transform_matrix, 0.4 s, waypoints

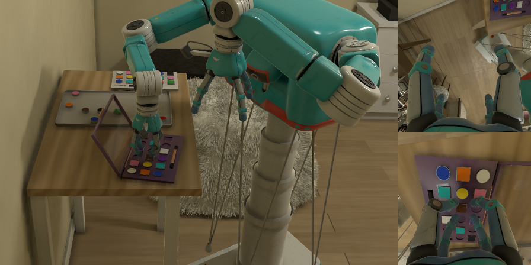R 448 -77 51, 1 0 -100, 19 -98 0, 33, tips 0 -23 123, 23 0 123, 0 23 123, -23 0 123. L 432 243 360, 0 0 -100, 0 -100 0, 126, tips 0 73 123, 73 0 123, 0 -73 123, -73 0 123. Base. Camera 1069 1075 911, -49 -70 -52, -84 54 6
right matrix: 0.982 0.189 0.008 0.448 0.189 -0.982 0.001 -0.077 0.008 0.000 -1.000 0.051; gripper: 0.033; thumb: 0.000 -0.023 0.123; index: 0.023 0.000 0.123; middle: 0.000 0.023 0.123; ring: -0.023 0.000 0.123
left matrix: 1.000 0.000 -0.002 0.432 0.000 -1.000 -0.001 0.243 -0.002 0.001 -1.000 0.360; gripper: 0.126; thumb: 0.000 0.073 0.123; index: 0.073 0.000 0.123; middle: 0.000 -0.073 0.123; ring: -0.073 0.000 0.123
base: 0.000 0.000 0.000

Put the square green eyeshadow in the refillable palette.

right matrix: 0.905 0.426 0.001 0.385 0.426 -0.905 0.001 -0.207 0.002 -0.001 -1.000 0.056; gripper: 0.034; index: 0.022 0.000 0.123; ring: -0.022 0.000 0.123
left matrix: 1.000 0.000 -0.001 0.432 0.000 -1.000 0.000 0.243 -0.001 0.000 -1.000 0.359
